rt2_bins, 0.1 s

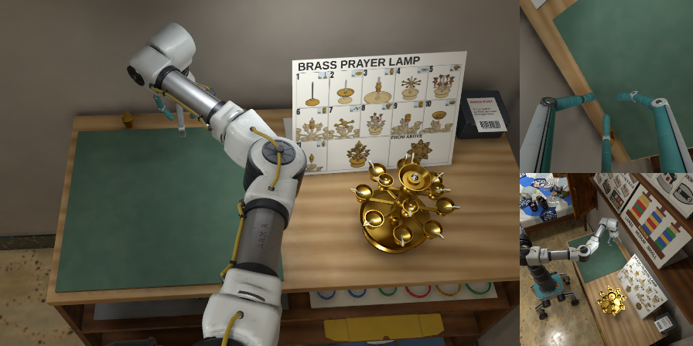R 760 -119 98, 13 2 -99, -54 84 -6, 46, tips 0 -30 199, 25 15 200, -25 15 200. Base. Camera -124 -222 1183, 55 -6 -83, -7 -100 3

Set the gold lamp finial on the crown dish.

0 129 129 127 128 128 128 188 128 128 128 128 128 128 128 128 128 128 128 128
